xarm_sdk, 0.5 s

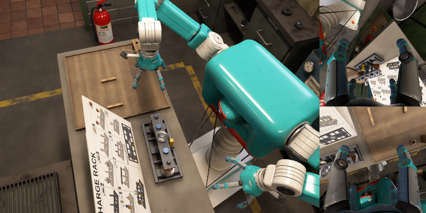R 380 -241 229, 0 1 -100, -98 -18 0, 126, tips 0 -73 124, 73 0 123, 0 73 123, -73 0 123. L 351 231 187, 18 -36 -92, 33 90 -28, 126, tips 0 73 123, 73 0 123, 0 -73 123, -73 0 123. Camera 699 290 1005, -31 -43 -85, -85 53 3
right.set_servo_cartesian([379.9, -241.0, 228.6, -179.9, 0.3, -79.6])
right.set_gripper_position(850)
right.move_thumb(0.0, -72.7, 123.7)
right.move_index(73.0, 0.0, 123.4)
right.move_middle(0.0, 73.1, 123.3)
right.move_ring(-73.0, 0.0, 123.5)
left.set_servo_cartesian([350.6, 230.5, 186.5, -162.8, 16.5, 164.7])
left.set_gripper_position(850)
left.move_thumb(0.0, 72.7, 123.1)
left.move_index(72.8, 0.0, 123.1)
left.move_middle(0.0, -72.8, 123.1)
left.move_ring(-72.8, 0.0, 123.1)

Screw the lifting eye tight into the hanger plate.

right.set_servo_cartesian([374.0, -258.4, 229.4, -180.1, 0.3, -81.2])
right.move_index(72.9, 0.0, 123.5)
right.move_middle(0.0, 73.0, 123.4)
right.move_ring(-72.9, 0.0, 123.5)
left.set_servo_cartesian([350.8, 230.9, 186.4, -162.9, 16.5, 164.7])
